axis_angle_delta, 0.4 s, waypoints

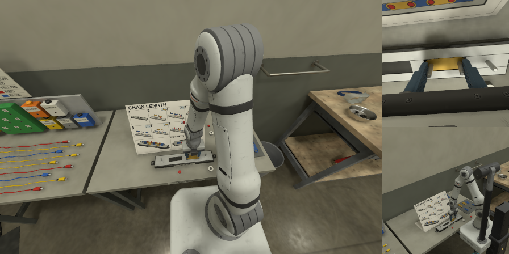R 356 102 904, 0 0 -100, 4 -100 0, 58. Base. Camera 0 144 1580, 64 -5 -77, -8 -100 0

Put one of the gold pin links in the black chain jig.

rotation: 0.12 -0.24 -0.96 0.5; gripper: 7.3
base: 0.0 0.0 0.0
